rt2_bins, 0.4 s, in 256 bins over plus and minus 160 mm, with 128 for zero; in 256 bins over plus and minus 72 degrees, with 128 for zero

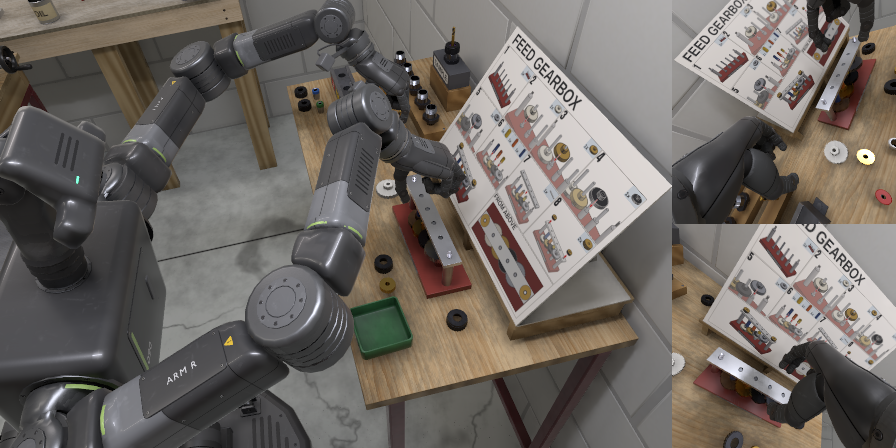R 581 144 164, 0 0 -100, 100 4 0, 54, tips 15 13 124, 24 81 125, 6 81 125, -10 40 66, -21 39 60. L 570 390 143, 0 0 -100, -86 50 0, 23, tips 15 -20 124, 15 -74 125, 6 -44 74, -10 -40 66, -21 -39 59. Base. Camera 404 -448 782, 2 67 -74, 98 -14 -10

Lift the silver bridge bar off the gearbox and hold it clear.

0 137 133 112 128 128 128 112 128 128 128 128 128 128 128 128 128 128 128 128 128 128 128 128 128 128 128 128 128 193 128 128 128 128 128 128 128 128 128 128 128 128 128 128 128 128 128 128
